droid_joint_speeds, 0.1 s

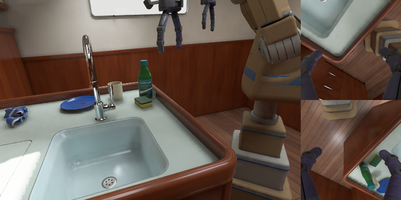R joints 152 -16 -132 50 51 99 -164, 296 51 364, -3 9 -100, 13 99 9, 108, tips 0 -63 146, 0 62 147. L joints 158 2 120 79 82 70 -70, 331 455 311, 0 0 -100, -6 -100 0, 108, tips 0 63 146, 0 -62 147. Torso joints 481. Camera 129 971 353, 45 -82 -36, -88 -46 -5

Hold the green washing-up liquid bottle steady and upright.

[0.08, 0.16, -1.01, 0.68, 0.37, -1.49, 0.46, 0.25, 0.000, 0.015, 0.008, 0.000, -0.015, 0.008, 0.08, -0.11, 0.18, 0.14, -0.16, 0.03, -0.50, 0.26, 0.000, -0.015, -0.002, 0.000, 0.025, -0.002, 0.006]
